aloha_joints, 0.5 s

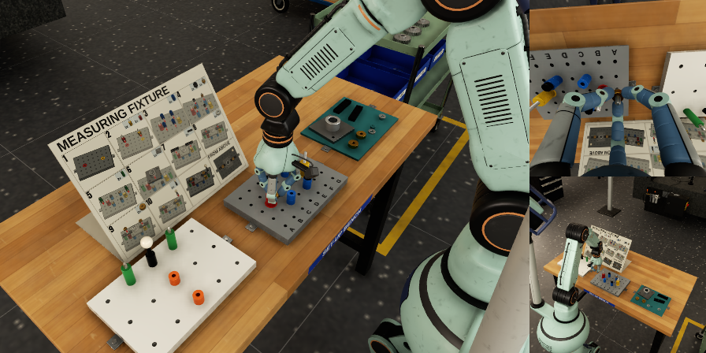R joints -11 16 119 -2 38 -45, 393 83 955, 0 1 -100, 54 84 1, 13, tips 0 -14 146, 13 7 146, -12 7 146. Torso joints 281. Base. Camera 4 610 1619, 45 -57 -69, -78 -63 1
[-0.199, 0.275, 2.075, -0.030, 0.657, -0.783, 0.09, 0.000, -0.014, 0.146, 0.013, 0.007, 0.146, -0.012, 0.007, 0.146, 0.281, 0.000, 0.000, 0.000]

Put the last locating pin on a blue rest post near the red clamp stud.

[-0.028, 0.327, 2.100, -0.013, 0.585, -0.973, 0.00, 0.000, -0.007, 0.143, 0.003, 0.002, 0.141, -0.002, 0.002, 0.141, 0.281, 0.000, 0.000, 0.000]
